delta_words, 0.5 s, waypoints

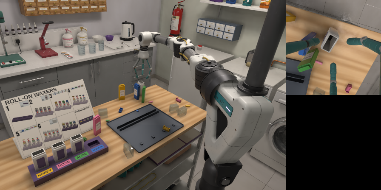R 33 653 1438, 0 100 0, 88 0 47, 67, tips 0 -40 199, 34 20 199, -35 20 199. Base. Camera 811, 3 49 87, 100 -6 0

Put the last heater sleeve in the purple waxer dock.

R right 1 down 61 near 3 tipaway 0 close 4t500502500i499499500m501500500 B500500500
